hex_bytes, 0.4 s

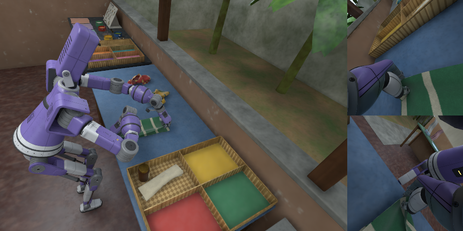R -266 995 874, -5 96 27, -78 13 -61, 0, tips 14 43 123, 21 54 125, 4 56 124, -13 53 122. L 40 995 1007, 1 97 24, -77 -14 62, 0, tips 15 -41 124, 21 -54 126, 4 -52 125, -13 -49 122. Base. Camera 1025, 7 66 75, 99 -11 0

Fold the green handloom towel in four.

8168797F76CA8D97CCD2C7F273181F8048998077F987380B80088F7FC7F777C7FF9117EF6FDD6380089480D80377F8037FF79D8017FD7947FE800800800
